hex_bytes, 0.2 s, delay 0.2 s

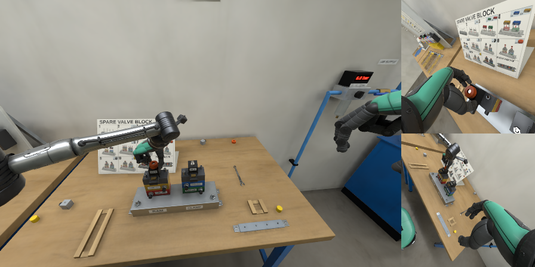R 298 156 191, 1 100 -1, -60 1 80, 54, tips 15 13 124, 24 81 125, 6 81 125, -10 40 66, -21 39 60. L -176 378 401, 0 100 1, 90 1 -44, 44, tips 15 -17 124, 24 -77 126, 6 -76 125, -10 -40 66, -21 -39 59. Base. Camera 600, 0 52 85, 100 -1 0

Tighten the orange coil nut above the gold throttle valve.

8008008008008008006FA800800800800800800800800800800800800800800800800800800800800800D018017C180180081A801800844801800800800800800800800800800
